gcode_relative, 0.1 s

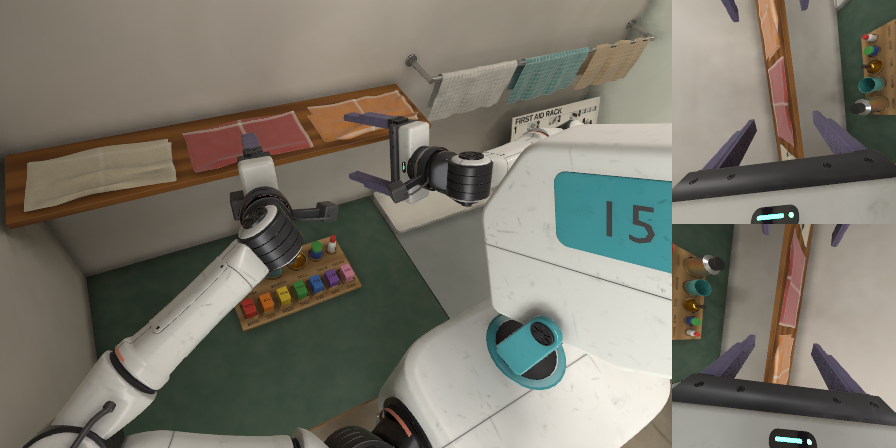R 521 -12 1267, 87 18 -46, 47 -2 88, 105. L 529 185 1269, 86 -24 -46, -47 1 -88, 105. Base. Camera 39 354 1792, 50 -37 -79, -47 -88 12

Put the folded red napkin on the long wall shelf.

T1 G91 G1 X-4.4 Y-4.4 Z1.4 A0.3 B-0.3 C0.1 S110.0
T2 G91 G1 X-3.5 Y-3.6 Z1.2 A0.0 B-0.2 C-0.4 S110.3
